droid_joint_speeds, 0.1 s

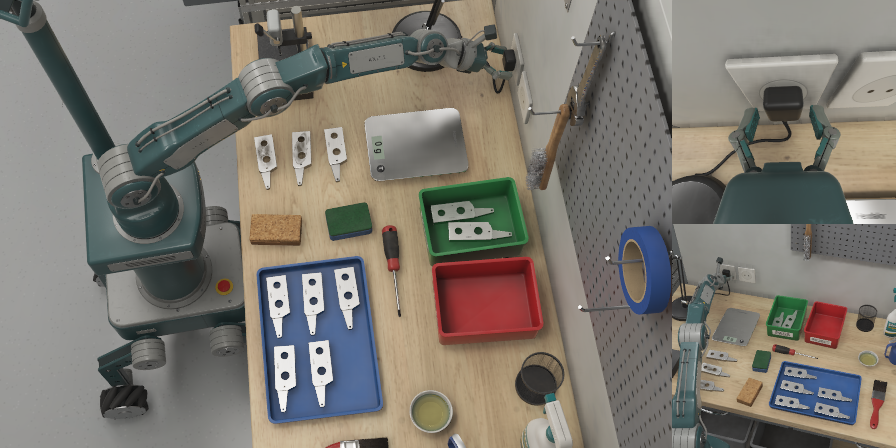R joints -11 59 44 -44 20 -131, 875 119 120, 89 -7 -46, -7 -100 1, 56. Base. Camera 402 -986 1814, 2 42 -91, 99 -16 -5

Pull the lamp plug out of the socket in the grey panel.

[0.00, 0.03, -0.06, 0.06, 0.02, -0.07, 0.77, 0.000, 0.000, 0.00]
